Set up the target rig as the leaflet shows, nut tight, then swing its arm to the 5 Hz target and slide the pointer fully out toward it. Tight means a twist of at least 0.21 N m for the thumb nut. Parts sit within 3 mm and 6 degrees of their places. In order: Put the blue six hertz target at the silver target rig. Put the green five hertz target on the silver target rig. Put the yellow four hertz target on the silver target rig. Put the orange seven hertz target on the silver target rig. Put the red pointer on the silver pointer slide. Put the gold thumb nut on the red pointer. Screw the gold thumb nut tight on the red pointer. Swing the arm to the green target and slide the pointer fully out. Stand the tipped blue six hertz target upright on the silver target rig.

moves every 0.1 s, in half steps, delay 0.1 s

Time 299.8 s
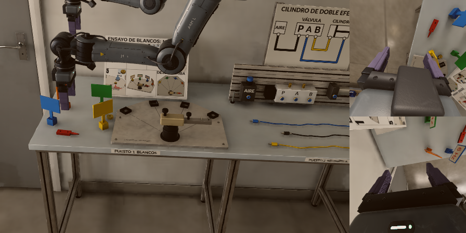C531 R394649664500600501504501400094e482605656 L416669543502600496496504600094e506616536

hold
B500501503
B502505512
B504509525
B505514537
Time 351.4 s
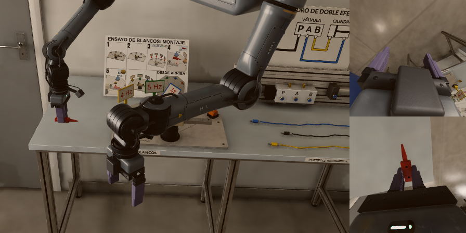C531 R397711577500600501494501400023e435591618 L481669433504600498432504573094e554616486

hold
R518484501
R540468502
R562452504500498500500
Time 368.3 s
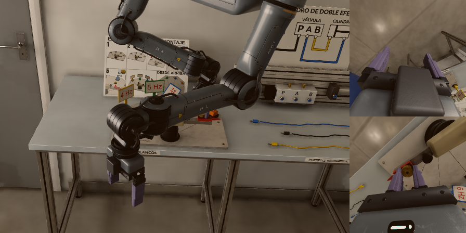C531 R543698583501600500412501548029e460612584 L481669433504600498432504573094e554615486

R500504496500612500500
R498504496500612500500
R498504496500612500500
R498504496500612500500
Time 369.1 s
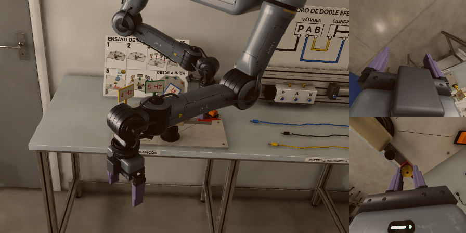C531 R544698579500600499559501581029e462612608 L481669433504600498432504573094e554615486

R495504498500612500500
R496504500500614500500
R496504500500612500500
R496504502500612500500e540498548
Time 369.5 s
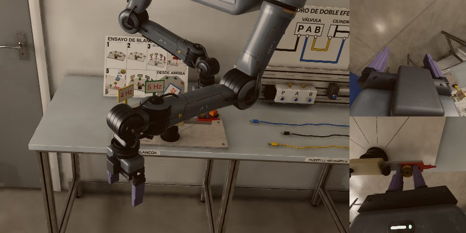C531 R542698578499600499600501508029e468612618 L481669433504600498432504573094e554615486

R496504502500614500500
R496506502500612500500
R499506503500612500500e558488554
R499506503500612500500
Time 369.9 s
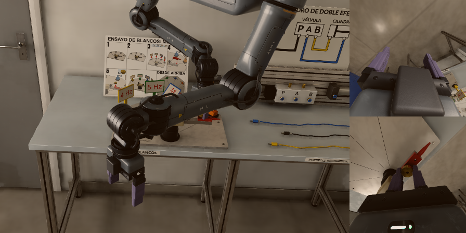C531 R540698578499600500572501431029e478611629 L481669433504600499432504573094e554616486

R499506503500614500500
R498506501500614500500e565482546
R498506501500612500500
R498506501500612500500e567478535
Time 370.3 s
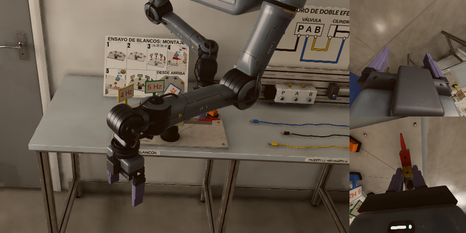C531 R539698580500600501496501400029e491608639 L481669433504600499432504573094e554616486

R500506500500614500500
R500506500500614500500e570474522
R502506499501612502500
R501504497501612502500e571472513
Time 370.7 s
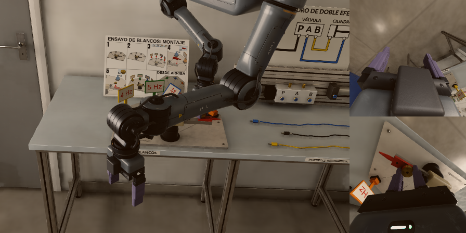C531 R540698583501600501422501438029e506602646 L481669433504600499432504573094e554616486

R501502497500614500500
R501498497500610500500e570468507
R501494497500596500500
R501492497500576500500
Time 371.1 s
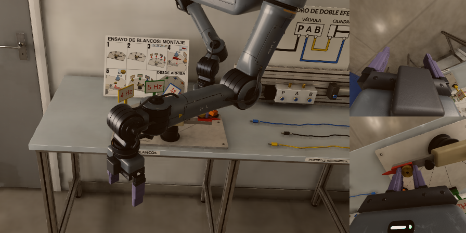C531 R542698583501600500401501517029e522595649 L481669433504600498432504573094e554615486

R499490498500542500500e528486499
R499490498500514500500e504496500
hold
hold
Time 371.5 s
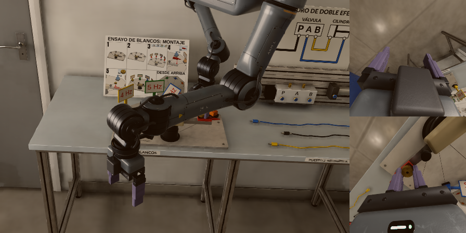C531 R543698583502600500414501551029e529592648 L481668433504600498432504573094e554616486

R499498498498500501514
R499502498498500501512
hold
R499504498500494500500
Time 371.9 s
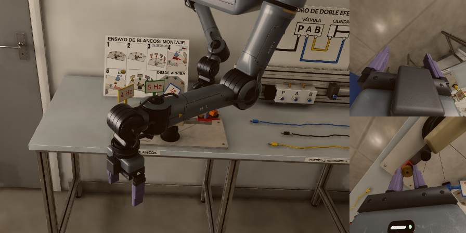C531 R543698583501600500414501551029e529592648 L481669433504600498432504573094e554615486

R500504500500468500500
R499500503500438500500e458520503
R499500503500412500500
R497500499500396500500e430532495
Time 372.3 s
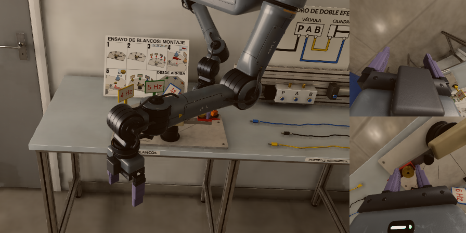C531 R542698583501600500404501529041e525594649 L481669433504600498432504573094e554616486

R500500500500390500500
R498502501500390500500e428530485
R500502500500390500500
R499500498500388500500e433528476
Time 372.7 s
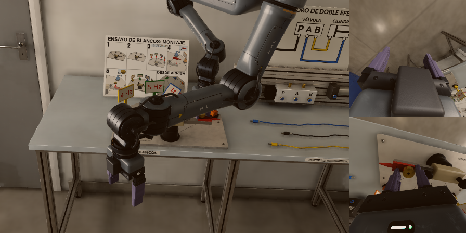C531 R541698583500600501414501449041e509601647 L481669433504600498432504573094e554615486

R502500499500388500500
R500500500500390500500e433522470
R500500500502390499500
R499500498502388499500e435520460
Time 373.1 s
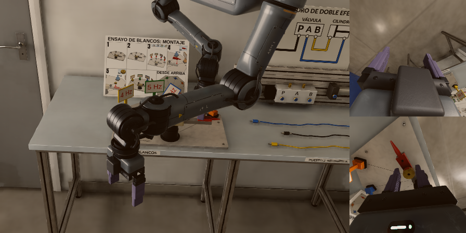C531 R540698581499600500482500402041e495607641 L481669433504600498432504573094e554616486

R502498499501388497500
R500498500500390500500e437514455
R500500500500390500500
R501502497502388499500
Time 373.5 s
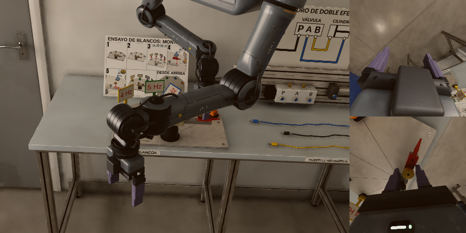C531 R540698580499600500563501422041e481611631 L481669433504600498432504573094e554616486

R502500499502388499500e448506448
R500498500500390500500
R500498500500390500500
R502498499502390499500
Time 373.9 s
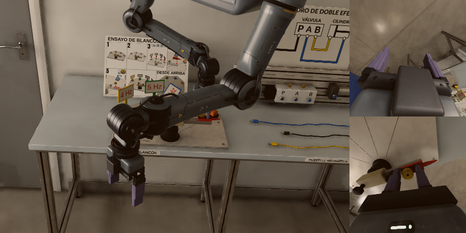C531 R541698579498600499600502497041e469612619 L481669433504600498432504573094e554615486

R502500499502390499500
R499500498502390499500
R501498497502390499500
R501498497502390499500
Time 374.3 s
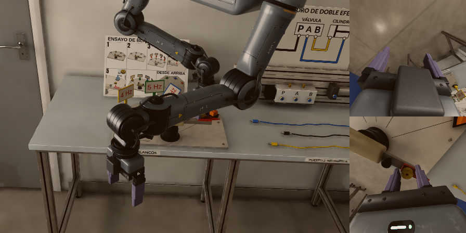C531 R543698580499600499568501574041e462612609 L481669433504600498432504573094e554615486

R500500500500390500500
R500500500499390498500
R500500500502390499500
R501500502502390499500
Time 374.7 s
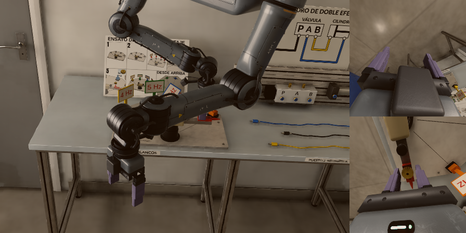C531 R543698581500600498488502599041e459612599 L481669433504600498432504573094e554615486

R503500501500390500500
R499502498500388500500
R499502498503388501500
R500500500501390502500
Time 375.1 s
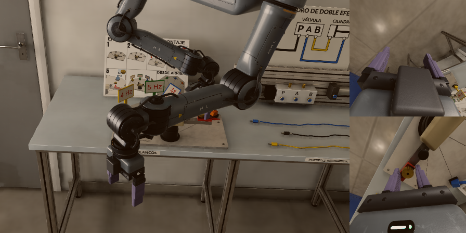C531 R543698582501600499424502565041e459612586 L481669433504600498432504573094e554615486

R503500501500390500500
R497500499500390500500e519492433
R497500499503390501500e511496474
R500500500503392501460e503500501
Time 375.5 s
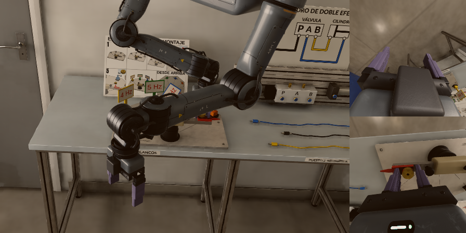C531 R541698582501600500403501474041e463611570 L481669432504600498432504573094e554616486

R501500502500406500500e500502504
R500500500500426500500e498502501
R500500500500458500500
R500500500500486500500
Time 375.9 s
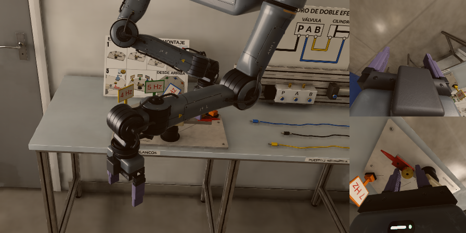C531 R540698581500600501444501417041e463611570 L481669433504600498432504573094e554616486

hold
hold
hold
hold
R499500498500532500500e490504533
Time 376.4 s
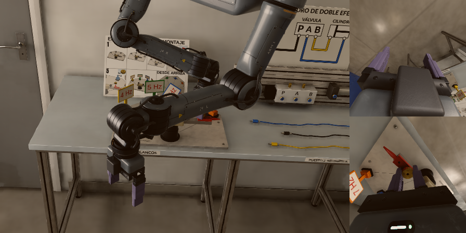C531 R540698581500600501449501414029e463611569 L481669433504600498432504573094e554616486

R499500498500566500500
R499500498500590500500
R499500498500604500500
R501500497500610500500
